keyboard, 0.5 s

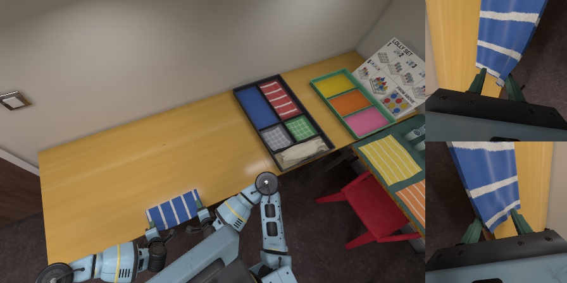R -19 1114 211, -30 67 68, -27 -74 61, 62. L -224 1092 115, -26 76 59, 31 64 -70, 42. Base. Camera 1943, 4 89 46, 100 -4 0

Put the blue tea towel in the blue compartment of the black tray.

R> d4 r13 s5 x18
